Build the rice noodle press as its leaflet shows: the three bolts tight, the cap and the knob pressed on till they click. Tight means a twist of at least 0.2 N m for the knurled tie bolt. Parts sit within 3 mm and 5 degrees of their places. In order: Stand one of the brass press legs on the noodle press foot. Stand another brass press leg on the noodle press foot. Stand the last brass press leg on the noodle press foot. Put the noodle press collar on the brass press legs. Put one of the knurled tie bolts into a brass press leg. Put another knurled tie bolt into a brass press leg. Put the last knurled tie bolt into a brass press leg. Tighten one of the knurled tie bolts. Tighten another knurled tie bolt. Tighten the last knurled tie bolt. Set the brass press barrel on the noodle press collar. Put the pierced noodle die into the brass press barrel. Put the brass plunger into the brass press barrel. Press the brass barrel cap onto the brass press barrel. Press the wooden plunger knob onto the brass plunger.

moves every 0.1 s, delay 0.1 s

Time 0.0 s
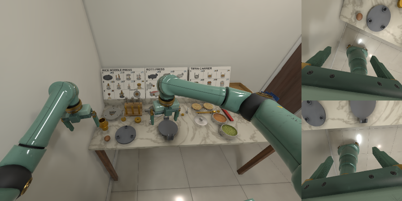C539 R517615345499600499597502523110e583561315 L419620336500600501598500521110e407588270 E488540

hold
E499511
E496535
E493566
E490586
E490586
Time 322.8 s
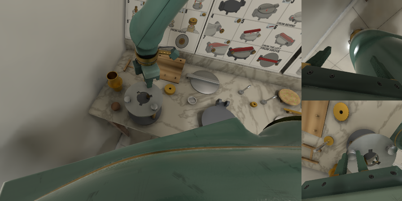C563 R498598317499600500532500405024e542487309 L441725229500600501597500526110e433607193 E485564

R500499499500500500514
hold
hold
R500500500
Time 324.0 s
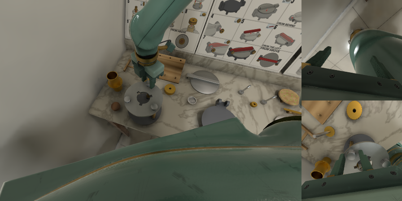C563 R498598317499600499576500435038e547490313 L441725229500600501597500526110e432607193 E485564

R499499500500458500500
R500499500500480500500
hold
R500500499
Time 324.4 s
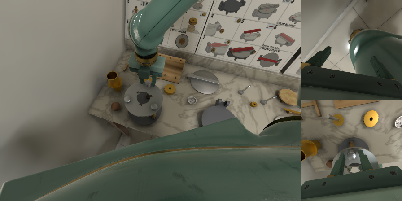C563 R498598317499600499598501478038e552496318 L441725229500600501597500526110e433607193 E485564

hold
hold
R500500500500500500495
hold
R500500499500500500495
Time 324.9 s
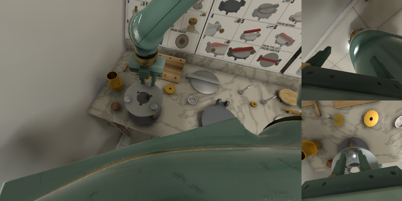C563 R497598317499600499598501478033e552496318 L441725229500600501597500526110e433607193 E485564

hold
R500499500500500500495
hold
R500499500500500500495
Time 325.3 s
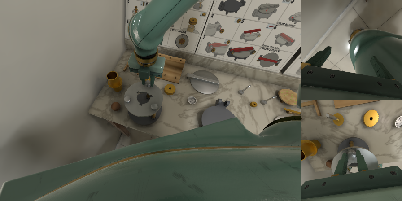C563 R497599317499600499598500478024e552497318 L441725229500600501597500526110e433607193 E485564

hold
R500499500500500500495
R500499500500500500504
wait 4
R500499500500503500500
R500499500500517500500
R500499500500531500500
R500499500500537500500
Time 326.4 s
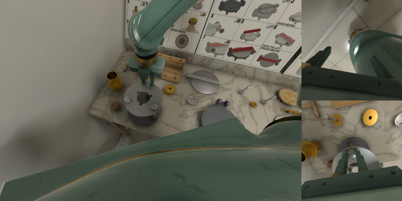C563 R497599317499600499595500469024e551496317 L441725229500600501597500526110e432607193 E485564

R500499500500538500500
R500499499501538500500
R500499499501537499500
R500499499500537499500
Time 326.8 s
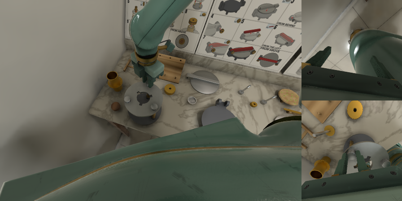C563 R497599317498600499565501424024e547491313 L441725229500600501597500526110e432607193 E485564

R500499499500528500500
R500499499500514500500
hold
hold
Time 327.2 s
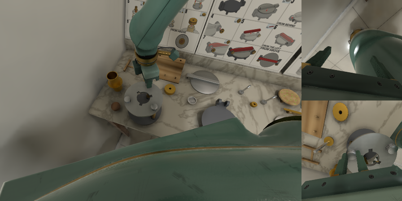C563 R497599316499600500531501405024e542487310 L441725229500600501597500526110e433607193 E485564

R500500499500500500514
hold
hold
hold
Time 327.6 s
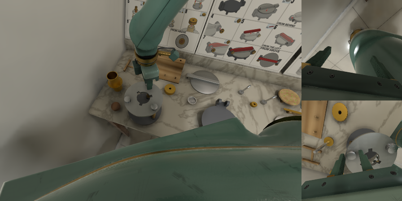C563 R497599316499600500531501405038e542487310 L441725229500600501597500526110e433607193 E485564

hold
R500499500500495500500
R501499500500474500500
R501500500500453500500
R501500501500444500500
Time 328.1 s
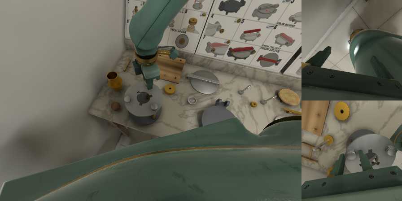C563 R497598317499600500545501411038e544488311 L441725229500600501597500526110e433607193 E485564

R500500501500442500500
R500500500500442500500
R500500500500442500500
R500500500500442500500
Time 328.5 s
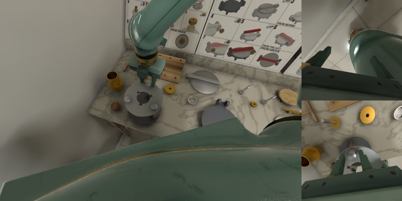C563 R497599317499600499596501473038e552497318 L441725229500600501597500526110e433607193 E485564

R501500500500442500500
R501500499500442500500
R500500499500447500500
R500500500500467500500
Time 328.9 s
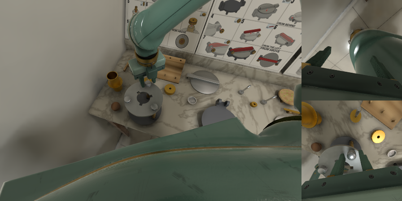C563 R497599317500600499585501553038e558505322 L441725229500600501597500526110e433607193 E485564

hold
hold
R499499499
hold
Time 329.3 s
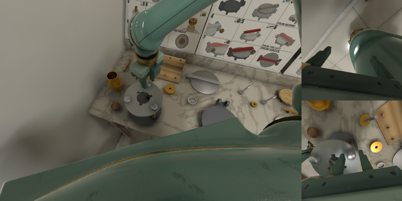C563 R497599318500600499566501575038e560508323 L441725229500600501597500526110e433607193 E485564

hold
R500500500500500500495
hold
R500500499500500500495
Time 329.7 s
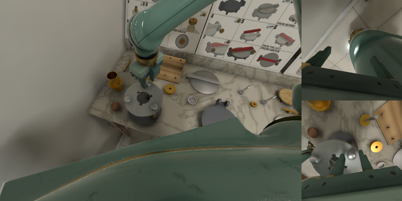C563 R497599318500600499566501575033e560508323 L441725229500600501597500526110e433607193 E485564

hold
R500500500500500500495
hold
R500499500500500500495
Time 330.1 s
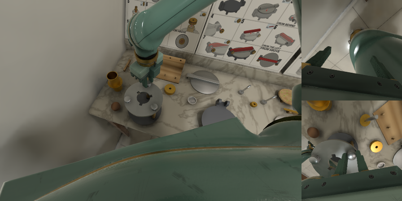C563 R497599317500600499566501575024e560508323 L441725229500600501597500526110e433607193 E485564

hold
R500499500500500500495
hold
R500499500500500500504
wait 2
R500499500500503500500
R500499500500517500500
R500500500500531500500
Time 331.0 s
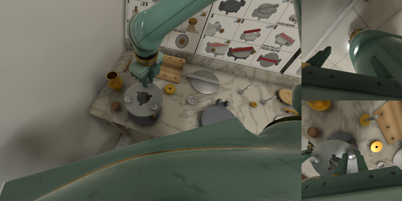C563 R497599317500600498569501573024e559507323 L441725229500600501597500526110e433607193 E485564

R500500500500538500500
R500500499500539500500
R500500499500539500500
R500500499500538500500
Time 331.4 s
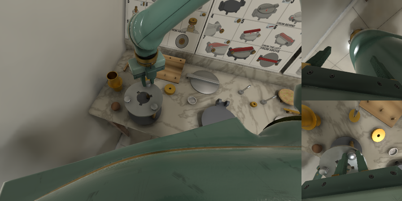C563 R497599317500600499594501533024e557503321 L441725229500600501597500526110e432607193 E485564

R500500499500539500500
R500500499500538500500
R500500499500538500500
R500500499500539500500
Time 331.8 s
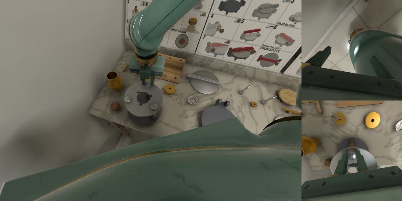C563 R497599317499600499598501478024e553498318 L441725229500600501597500526110e432607193 E485564

R500499499500539500500
R500499499500538500500
R500499499500538500500
R500499499500539500500
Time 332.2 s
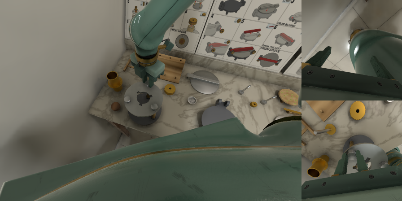C563 R498599317498600500571501429024e549492315 L441725229500600501597500526110e433607193 E485564

R500499499500535500500
R500499499500521500500
hold
hold
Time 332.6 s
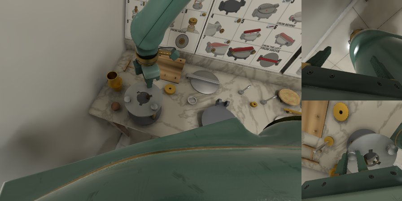C563 R498599317498600500531501405024e544488311 L441725229500600501597500526110e433607193 E485564

R500499499500500500514
hold
hold
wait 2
R500500500
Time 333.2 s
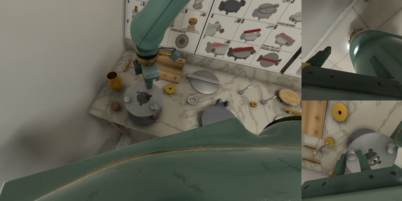C563 R498599316498600500530501405038e544488311 L441725229500600501597500526110e433607193 E485564

hold
hold
hold
R501499500500495500500
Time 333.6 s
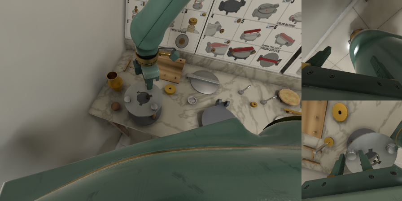C563 R498599317498600500530501405038e544488311 L441725229500600501597500526110e433607193 E485564

R501499500500475500500
R500500500500454500500
R500500500500445500500
R500500500500443500500
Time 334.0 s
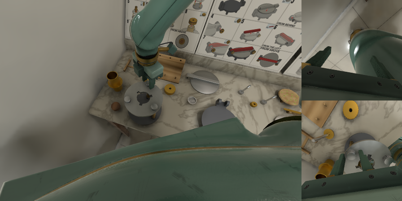C563 R498599317498600499575501434038e550493316 L441725229500600501597500526110e433607193 E485564

R500500499500449500500
R500500499500468500500
hold
hold
